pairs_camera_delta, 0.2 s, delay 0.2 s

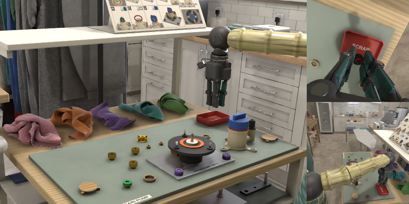R 228 -4 1502, -3 96 29, 80 -15 59, 20. Camera 533, 3 -95 -30

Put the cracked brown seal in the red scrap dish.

position x=-2 y=+23 z=+16 rotation rx=-0.1 ry=+0.5 rz=+0.2 grip=-4
